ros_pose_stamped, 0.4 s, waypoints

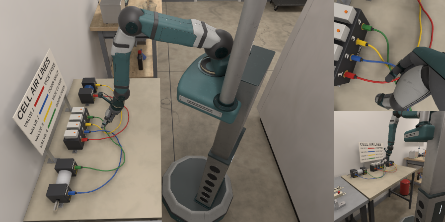R 479 316 149, 14 76 -64, 34 -64 -69, 15, tips 15 25 124, 15 68 125, 6 43 74. Base. Camera -170 784 1107, 33 -57 -75, -86 -52 1
pose: {position: {x: 0.4786, y: 0.3163, z: 0.1489}, orientation: {x: -0.896, y: -0.126, z: -0.137, w: 0.403}}
gripper: {position: 0.0155}
thumb: {thumb_x: 0.0148, thumb_y: 0.0254, thumb_z: 0.1241}
index: {index_x: 0.0153, index_y: 0.0685, index_z: 0.1251}
middle: {middle_x: 0.0059, middle_y: 0.0431, middle_z: 0.0744}
base: {forward: 0.0000, left: 0.0000, turn_left: 0.000}

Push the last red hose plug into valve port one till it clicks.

pose: {position: {x: 0.4341, y: 0.2894, z: 0.1849}, orientation: {x: -0.896, y: -0.127, z: -0.134, w: 0.403}}
gripper: {position: 0.0156}
thumb: {thumb_x: 0.0149, thumb_y: 0.0248, thumb_z: 0.1241}
index: {index_x: 0.0151, index_y: 0.0687, index_z: 0.1251}
middle: {middle_x: 0.0058, middle_y: 0.0430, middle_z: 0.0741}
base: {forward: 0.0000, left: 0.0000, turn_left: -0.001}
